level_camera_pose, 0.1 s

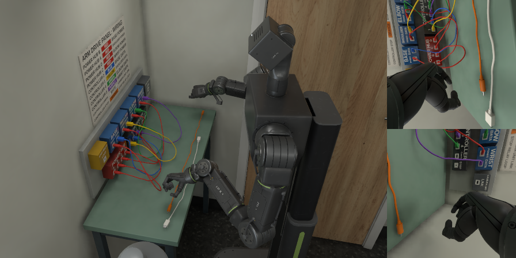R 16 986 1594, -12 69 72, -99 0 -16, 10, tips 15 24 91, 14 56 92, 5 36 62, -9 34 55, -18 33 50. L -105 1045 963, -54 68 -49, 67 0 -74, 9, tips 14 -24 90, 14 -55 92, 6 -36 62, -8 -34 55, -18 -33 50. Base. Camera 1975, 0 60 80, 100 0 0
R504747649488569572401500484010t500500500i500500500m500500500r500500500l500500500 L474761491446568451567500426009t500500500i500500500m500500500r500500500l500500500 B500500500

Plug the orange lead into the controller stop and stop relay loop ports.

R510757659496568573400500494010 L474766489450568447573500432009r499500500l500500499
